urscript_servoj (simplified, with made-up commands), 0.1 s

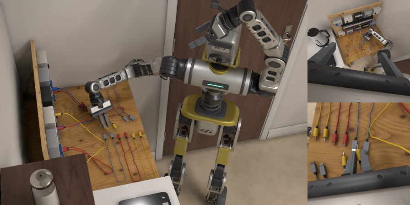R joints -42 36 58 102 87 -92 -79, 209 -495 51, 37 42 -83, 75 -66 0, 11. L joints 155 1 -85 37 -22 93 -25, 273 -103 735, 4 -75 -67, -99 6 -12, 110. Torso joints 473. Base. Camera 1516 1 1646, -69 -14 -71, -24 97 5
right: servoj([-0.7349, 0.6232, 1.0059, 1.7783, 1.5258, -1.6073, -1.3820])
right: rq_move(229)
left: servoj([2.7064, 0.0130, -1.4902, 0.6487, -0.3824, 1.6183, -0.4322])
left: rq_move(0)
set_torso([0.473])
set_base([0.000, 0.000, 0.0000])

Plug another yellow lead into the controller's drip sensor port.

right: servoj([-0.7509, 0.5034, 1.0231, 2.0535, 1.4317, -1.5220, -1.0195])
right: rq_move(255)
left: servoj([2.7065, 0.0143, -1.4902, 0.6505, -0.3825, 1.6173, -0.4320])
set_base([0.000, 0.000, 0.0002])
